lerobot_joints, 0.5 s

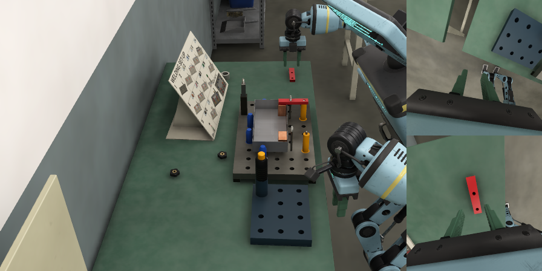R joints 129 108 -100 96 -93 91 -94, 290 -670 74, 1 0 -100, -99 13 -1, 46. L joints 133 77 -81 117 105 -110 42, 391 399 236, 1 0 -100, 0 -100 0, 31. Torso joints 405. Base. Camera 726 1316 1165, -1 -81 -59, -100 6 -7
{"right_j1.pos": 128.7, "right_j2.pos": 107.6, "right_j3.pos": -100.5, "right_j4.pos": 95.6, "right_j5.pos": -93.4, "right_j6.pos": 90.9, "right_j7.pos": -94.1, "right_grip.pos": 42, "left_j1.pos": 132.7, "left_j2.pos": 77.3, "left_j3.pos": -80.6, "left_j4.pos": 116.8, "left_j5.pos": 104.7, "left_j6.pos": -110.3, "left_j7.pos": 42.2, "left_grip.pos": 29, "t1.pos": 405.4, "forward.pos": 0.0, "left.pos": 0.0, "turn_left.pos": 0.0}

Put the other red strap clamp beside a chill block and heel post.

{"right_j1.pos": 127.7, "right_j2.pos": 107.9, "right_j3.pos": -101.8, "right_j4.pos": 95.0, "right_j5.pos": -93.4, "right_j6.pos": 88.5, "right_j7.pos": -94.0, "right_grip.pos": 42, "left_j1.pos": 132.7, "left_j2.pos": 77.3, "left_j3.pos": -80.6, "left_j4.pos": 116.8, "left_j5.pos": 104.8, "left_j6.pos": -110.3, "left_j7.pos": 42.3, "left_grip.pos": 29, "t1.pos": 405.4, "forward.pos": 0.0, "left.pos": 0.0, "turn_left.pos": 0.0}
